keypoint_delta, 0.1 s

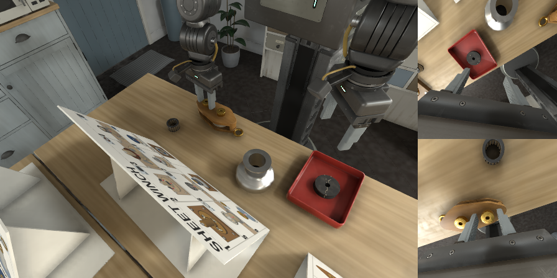R -47 486 548, 0 100 0, -68 0 73, 42. L 233 373 314, 0 100 1, -9 -1 100, 76. Base. Camera 546, -6 78 63, 100 8 0

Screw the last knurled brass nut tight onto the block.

R500500500475500527526500472 L500500500 B500500500
